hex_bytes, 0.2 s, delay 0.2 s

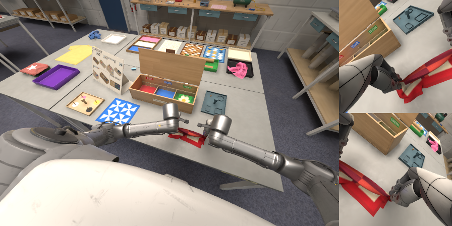R 231 665 308, -7 97 -23, 29 24 93, 0, tips 17 43 134, 26 53 135, 6 53 135, -12 51 132. L 37 665 368, -7 97 -23, -29 -25 -93, 0, tips 16 -38 136, 26 -52 135, 8 -53 136, -11 -52 132. Base. Head 20 54. Camera 743, 0 82 58, 100 0 0

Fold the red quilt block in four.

7F88B185D8468037F8FFF80080080080080080080080080080080080080674D8597C0802802FFF800800800800800800800800800800800800800800800800800
